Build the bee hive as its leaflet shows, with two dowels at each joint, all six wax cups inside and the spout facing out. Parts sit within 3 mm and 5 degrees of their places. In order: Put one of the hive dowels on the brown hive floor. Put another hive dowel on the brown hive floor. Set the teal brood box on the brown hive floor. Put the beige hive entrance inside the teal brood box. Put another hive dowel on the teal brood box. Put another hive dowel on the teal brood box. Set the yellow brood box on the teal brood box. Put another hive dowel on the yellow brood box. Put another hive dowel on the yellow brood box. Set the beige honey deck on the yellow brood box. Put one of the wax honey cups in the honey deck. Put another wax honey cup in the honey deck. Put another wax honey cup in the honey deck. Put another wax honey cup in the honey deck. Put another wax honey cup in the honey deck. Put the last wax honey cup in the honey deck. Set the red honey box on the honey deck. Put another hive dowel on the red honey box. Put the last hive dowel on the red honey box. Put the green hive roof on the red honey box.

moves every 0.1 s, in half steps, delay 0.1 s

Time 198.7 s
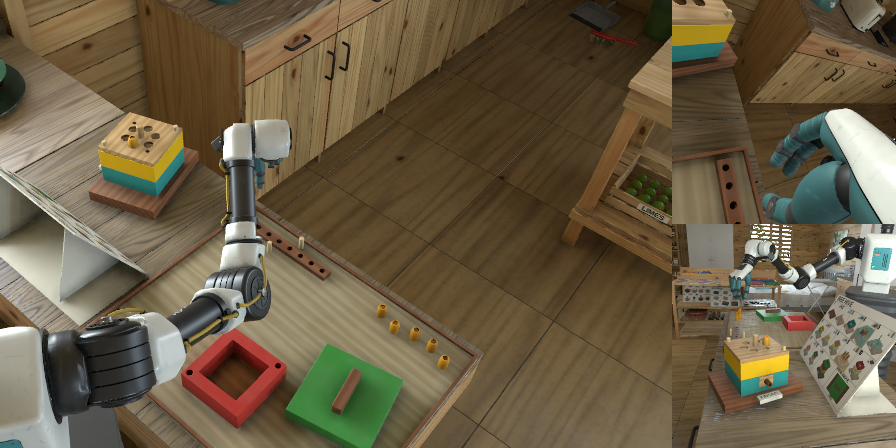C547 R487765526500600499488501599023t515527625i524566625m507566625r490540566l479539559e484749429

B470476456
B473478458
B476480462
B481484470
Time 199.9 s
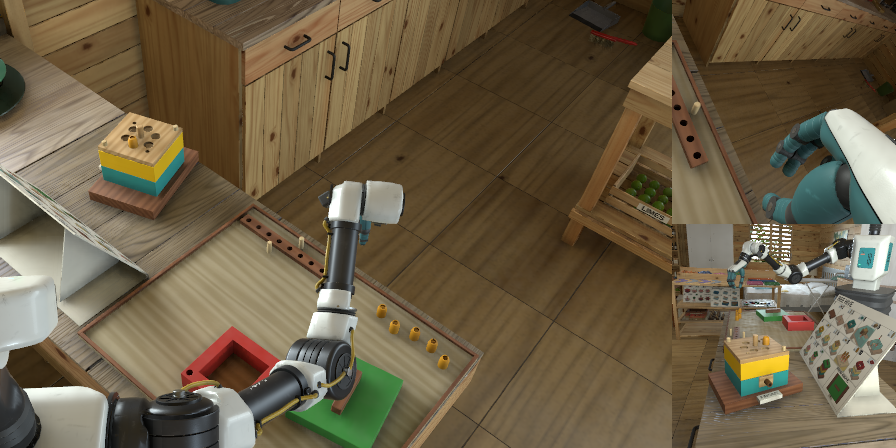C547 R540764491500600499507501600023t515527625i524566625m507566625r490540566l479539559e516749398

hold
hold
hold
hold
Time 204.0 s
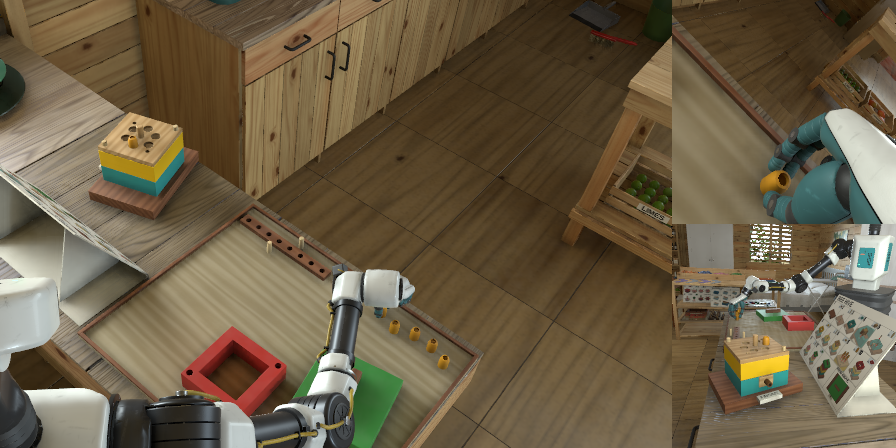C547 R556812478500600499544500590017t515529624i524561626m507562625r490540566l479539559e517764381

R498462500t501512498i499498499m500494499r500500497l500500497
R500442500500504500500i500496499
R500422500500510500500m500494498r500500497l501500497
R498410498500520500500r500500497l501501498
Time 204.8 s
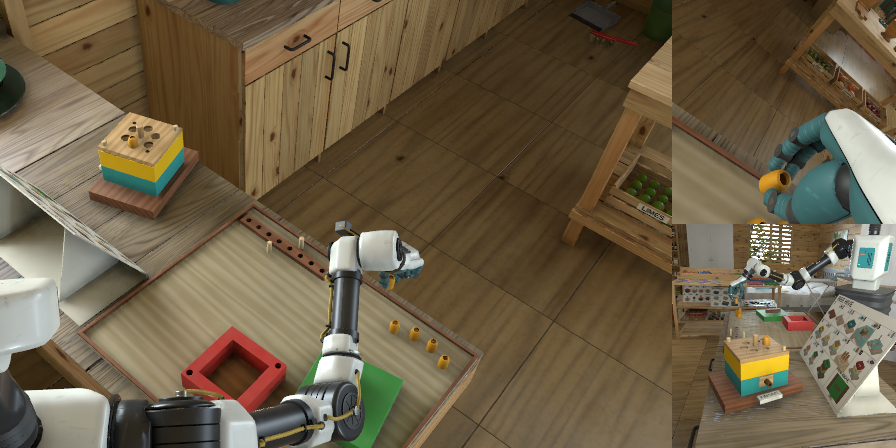C547 R557784479500600500564500576014t516532624i524561625m506561626r490540560l479540554e520759384

R507410503498536500500r500501498l500501498
R515418507498532500500r500501498l500501498
R518430510500526500500
R513458509500514500500
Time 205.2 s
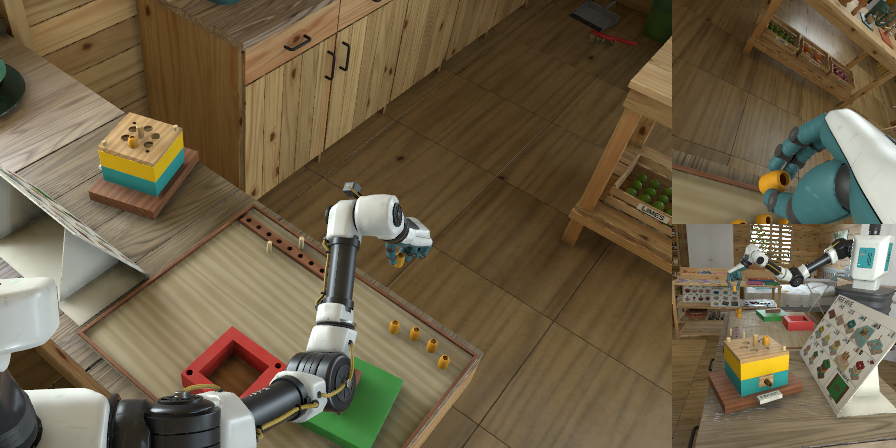C547 R559767480500600500581500558014t516532625i524561625m506561626r490541557l478541552e516753395

Rr500501499l500501499
hold
hold
hold
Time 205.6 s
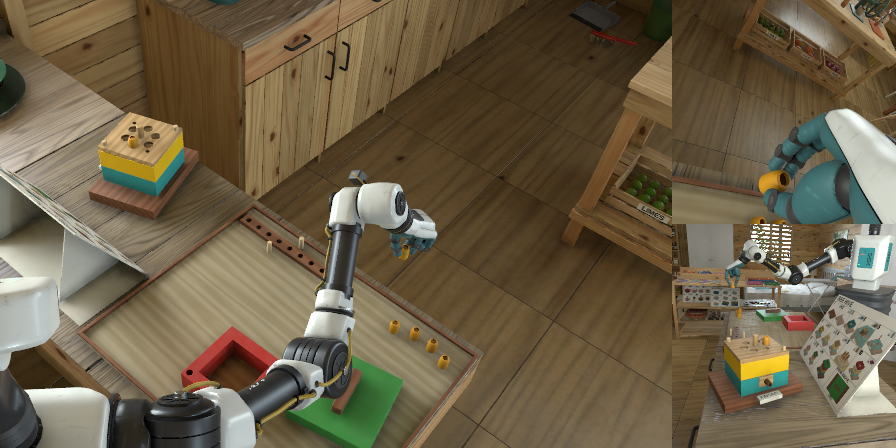C547 R561764481499600500584501555014t516532625i524561625m506561626r490542556l478542551e514750399

B502502504
R496496497 B507507517
B513513534
B519519549
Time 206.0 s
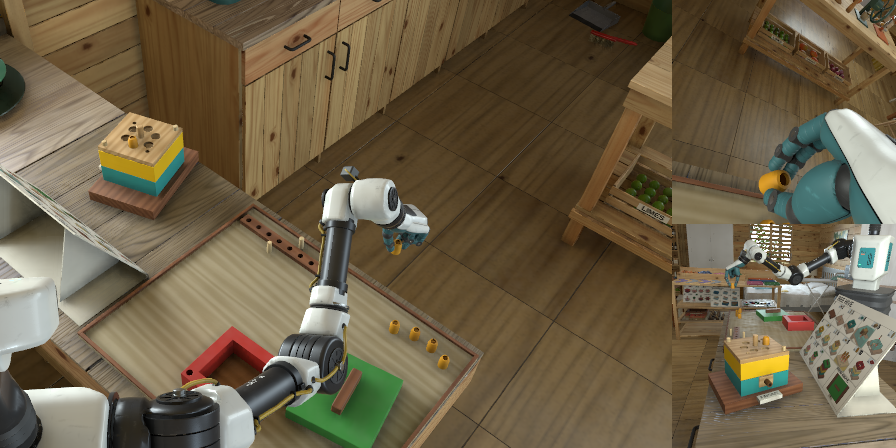C547 R551764489499600500581500559014t516532625i524561625m506561626r490542556l478542551e508750406

B523524560
B525526563
B524526562
B521522554
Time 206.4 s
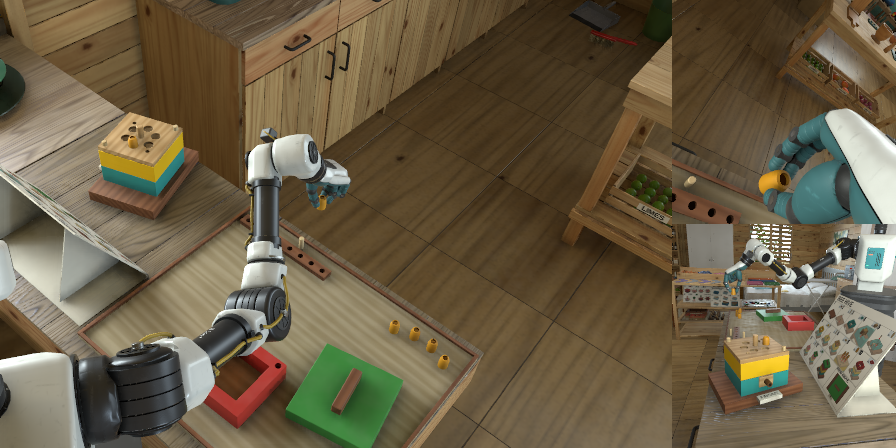C547 R511764517500600499570500572014t516532625i524561625m506561626r490542556l478542551e488750424

B516517542
B509510526
B504503512
Rt500512496m499491496r500501500 B508498514
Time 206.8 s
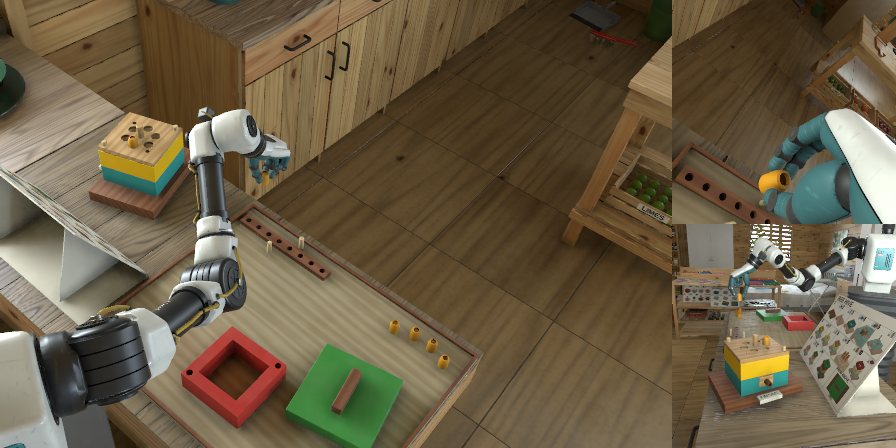C547 R484764530500600499562500579014t516532625i524561625m506561626r490542556l478542551e469750437

B517496528
B527495544
B534495556
B538494563
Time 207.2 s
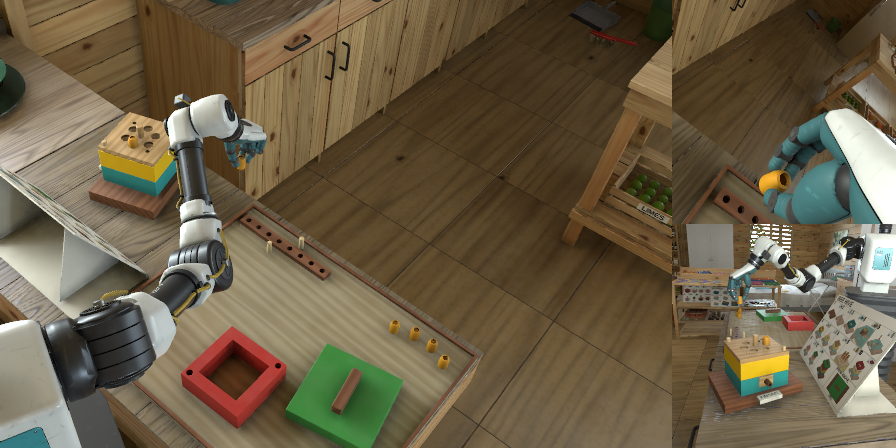C547 R466764545499600500553500585014t516532625i524561625m506560626r490543556l478542551e459750450

B538494562
B535495558
B528496547
B519497533
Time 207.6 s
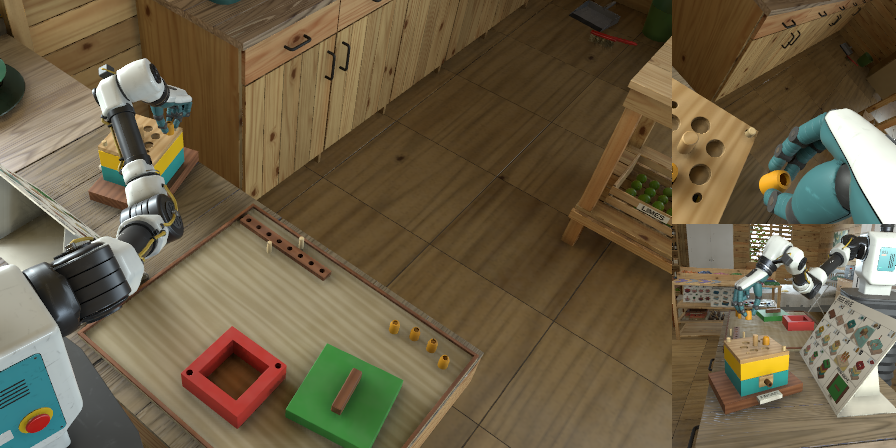C547 R422765571500600499537501593014t516532625i524561625m506560626r490543556l478542551e434750474

B509498516
hold
hold
hold
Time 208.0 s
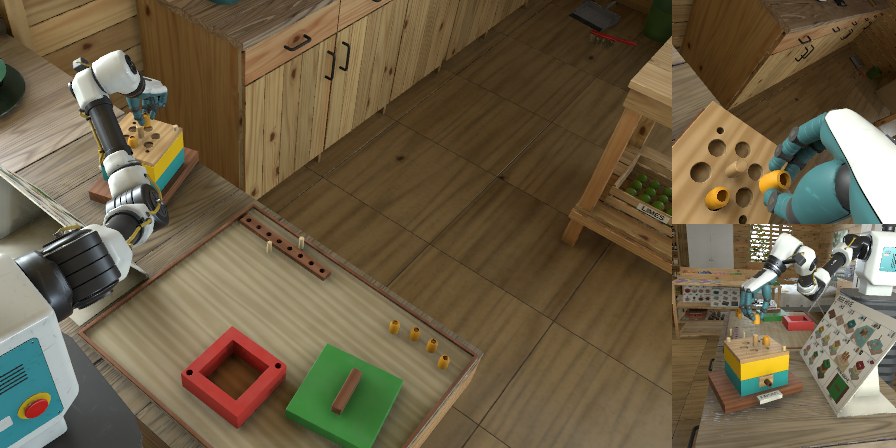C547 R412764573500600500533500594014t516532625i524561625m506560626r490543556l478542551e426750480

hold
Rt499512497i499496499
hold
hold
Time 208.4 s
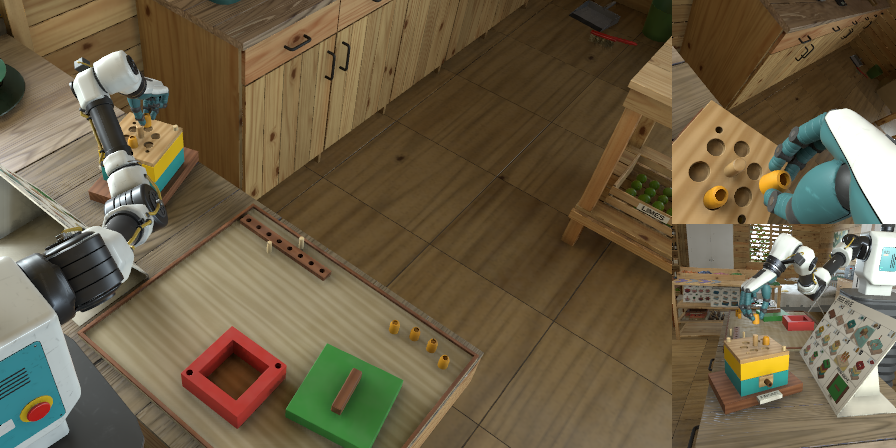C547 R412764574500600499533501594014t515532625i524561625m506560626r490543556l478542551e425750481

hold
hold
hold
R498520494
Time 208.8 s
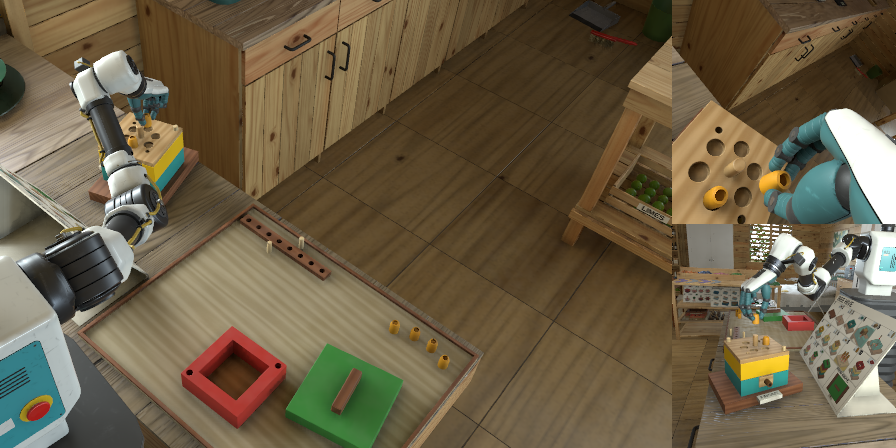C547 R412764574500600500533500594014t515532625i524561625m506560626r490543556l478542551e425750481

R496544493
R498552494
R502546496
R502536496
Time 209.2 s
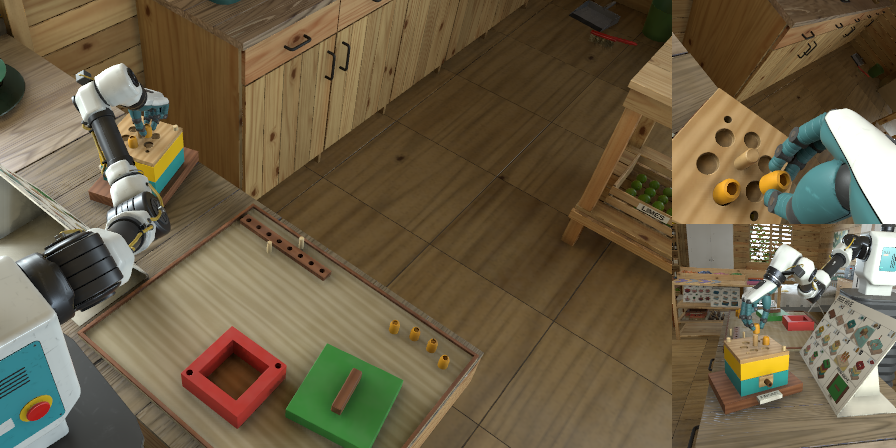C547 R412773573500600499533501594014t515532625i524561625m506560626r490543556l478542551e426753478

R499524496
R498510494
hold
hold
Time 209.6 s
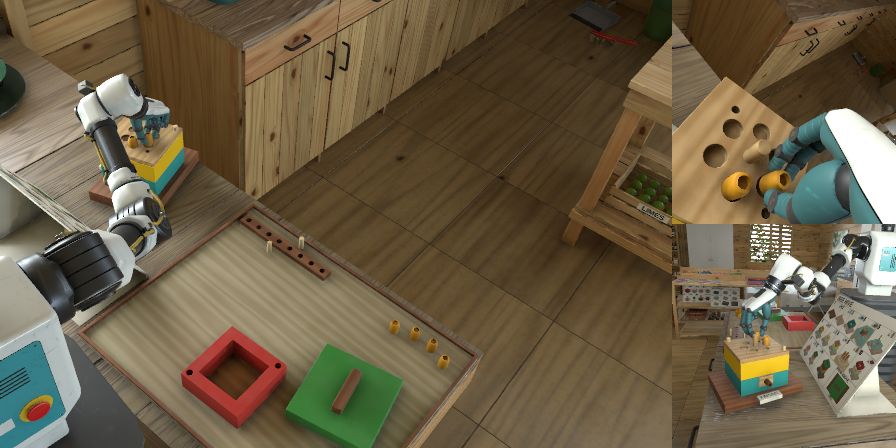C547 R412778573500600499533501594014t515532625i524561625m506560626r490543556l478542551e427755477

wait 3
R500498497
R500500497
R499504496
R499506496
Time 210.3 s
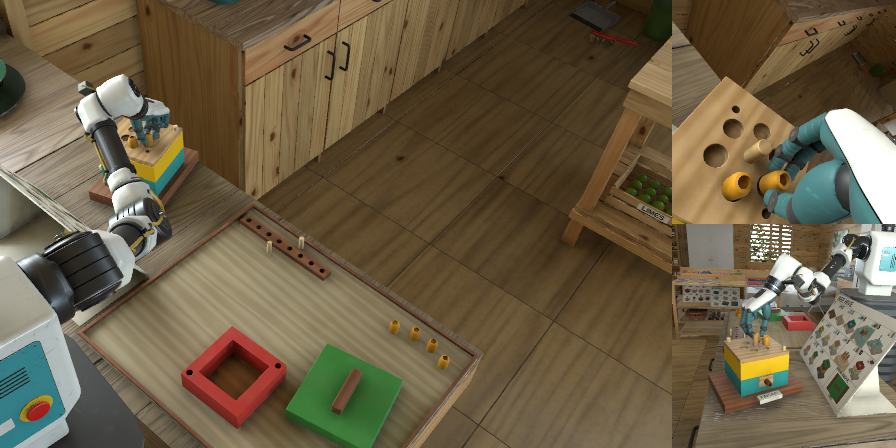C547 R412779573500600500533500594014t515532625i524561625m506560626r490543556l478542551e427756476

R499504496
hold
hold
hold
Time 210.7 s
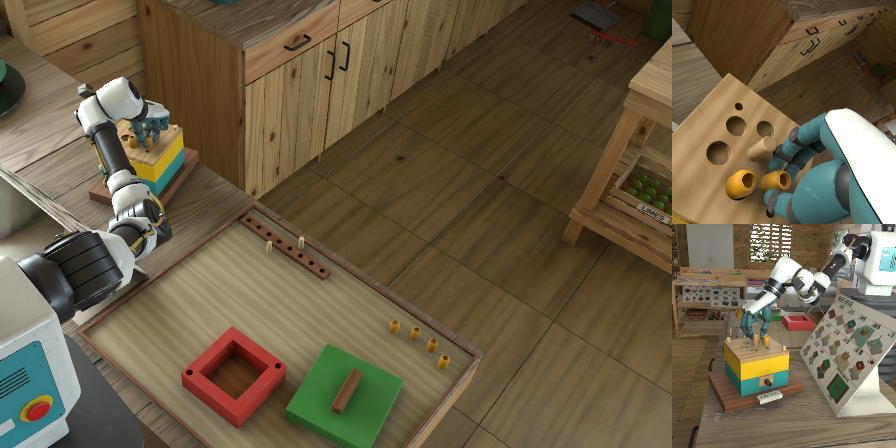C547 R412780573500600499533500594014t515532625i524561625m506560626r490543556l478542551e427756476

Rt499506498i499498499m500496498
Rt500501500i500499500m500499500
Rt500498500i500502500m500502500
Rt500496500i500505500m500504500
Rt500496500i500505500m500504500
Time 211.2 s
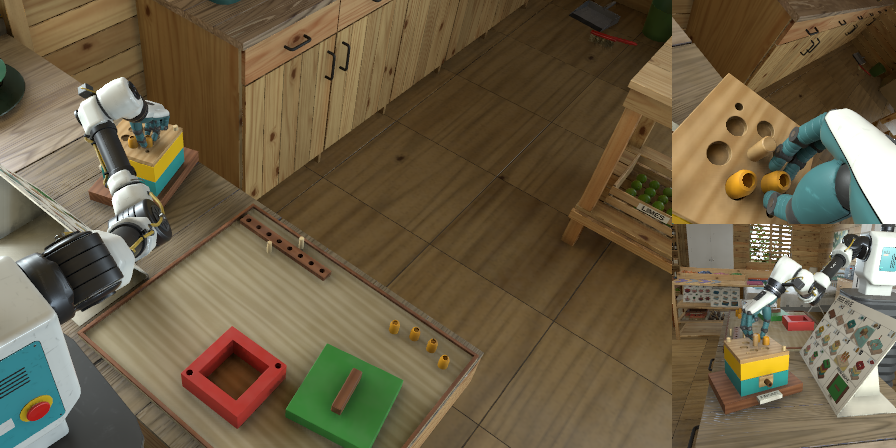C547 R412780573500600499533501594019t515529625i524563625m506562626r490543556l478542551e427756476

Ri500503500m500504500
Rt500499500r500500503l500499501
Rt500501499r500498506l501498505
R500492497r500498504l500498504
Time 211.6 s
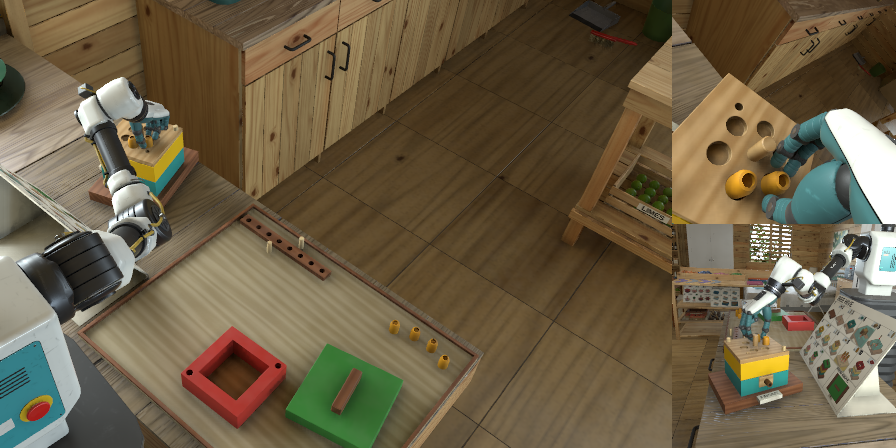C547 R412780573500600499533500594024t515526625i524566625m506566626r490543558l478541551e427756476

R499484499r500498506l501498506
R499470499r500499505
R499454496l501500504
R502438493l500500502
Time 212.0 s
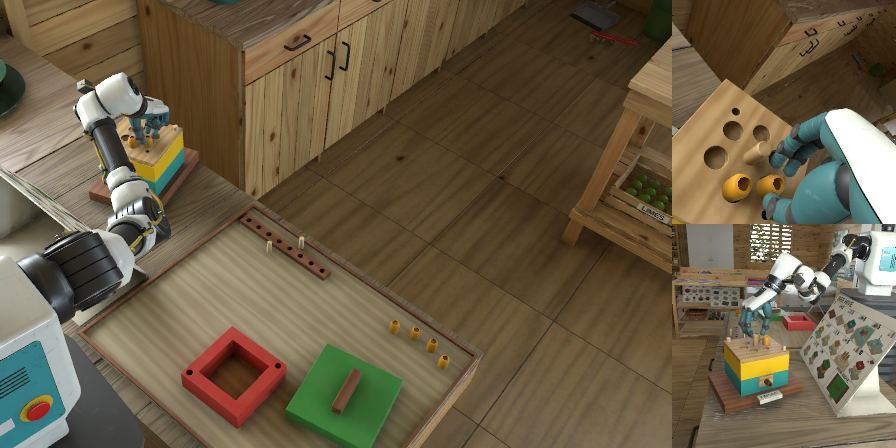C547 R411776573500600500533500594023t515528624i524566625m506566626r490540565l479539558e427755477

R503424492
R502432493
R500464494
hold
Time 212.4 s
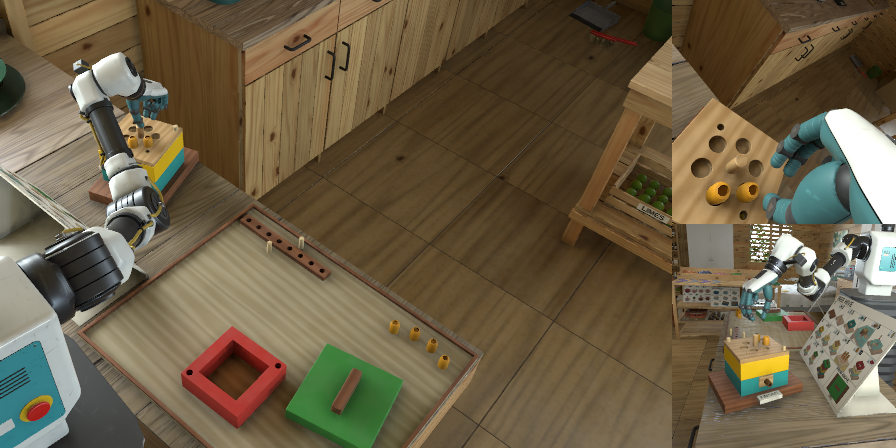C547 R412764572500600500533500594023t515528624i524566625m506566626r490540566l478539559e426751480

R500496497
hold
B500500499
B494501491
B485504475
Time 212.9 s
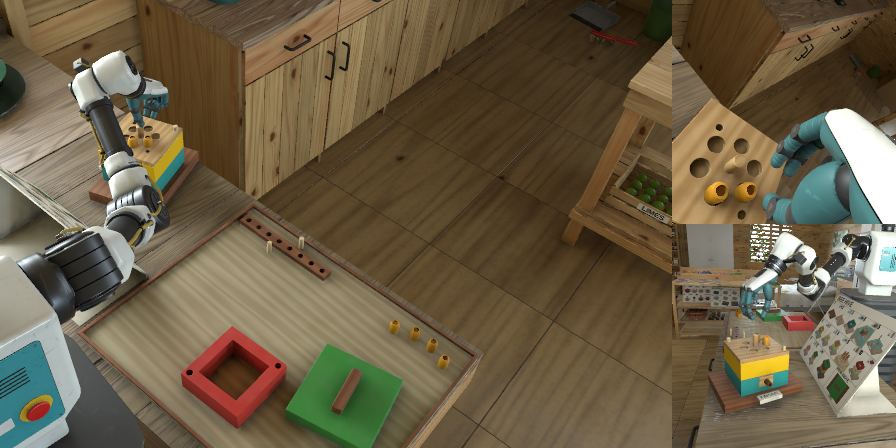C547 R413764572500600499534501594023t515528624i524566625m506566626r490540566l478539559e426750480

B475506459
B468508446
B463510438
B461511435
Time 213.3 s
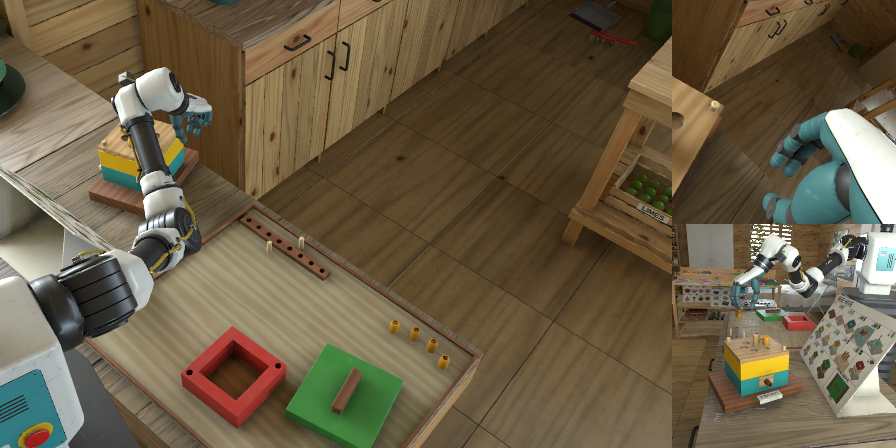C547 R445763557500600500546500589023t515528624i524566625m506566626r490540566l478539559e444751466

B464509440
B469508449
B477506462
B488503478
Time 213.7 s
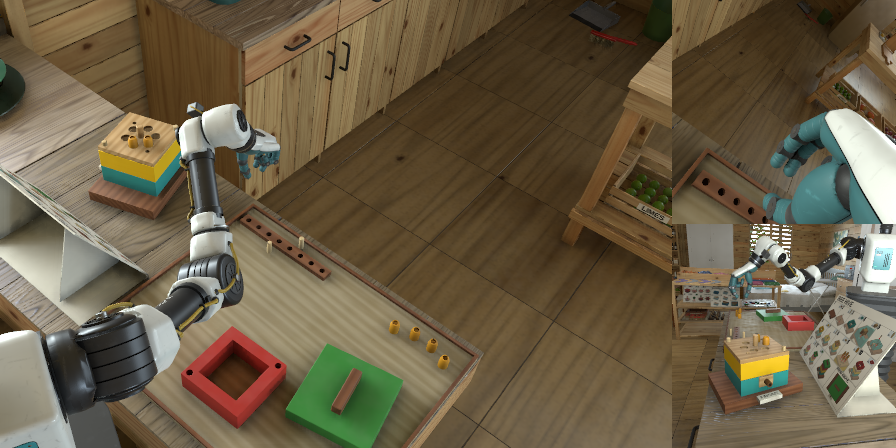C547 R482763530500600500560500580023t515528624i524566625m506566626r490540566l478539559e465750442

B495499489
B494494483
B487488467
B480483452
